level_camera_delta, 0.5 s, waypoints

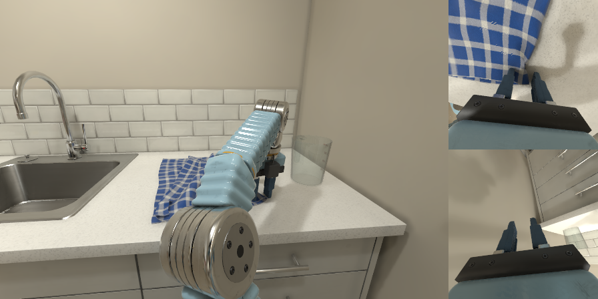R 321 213 74, 32 76 56, -87 0 50, 30. L 101 277 485, -4 99 11, 94 0 34, 37. Camera 1203, 0 29 96, 100 0 0

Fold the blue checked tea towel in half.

R500500500 L500503500500500500464
